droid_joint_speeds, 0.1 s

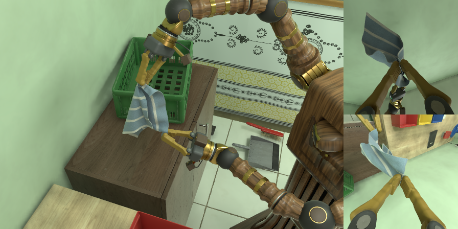R joints 153 14 6 59 -5 -57 -117, 635 -307 457, 60 13 -79, 73 32 61, 2. L joints 71 -8 97 68 -50 41 111, 600 -236 272, 75 -57 32, 61 80 0, 1. Torso joints 394. Camera 860 368 1048, -29 -63 -72, -90 43 -1

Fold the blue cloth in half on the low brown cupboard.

[-0.27, -0.05, -0.16, -0.11, 0.08, 0.33, 0.51, 1.00, 0.31, 0.09, -0.09, 0.29, 1.28, 0.20, -0.79, 1.00, 0.000]
